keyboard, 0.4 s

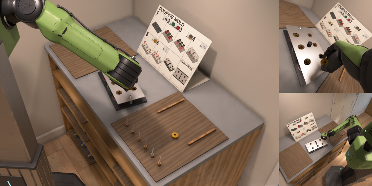R -39 1011 1094, 1 100 2, 52 -2 85, 22, tips 14 27 124, 24 64 125, 6 64 125, -10 43 56. Base. Camera 1120, 1 69 72, 100 -1 0

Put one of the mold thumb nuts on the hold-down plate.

> d9 f2 s14 k2 q12 j1 x15
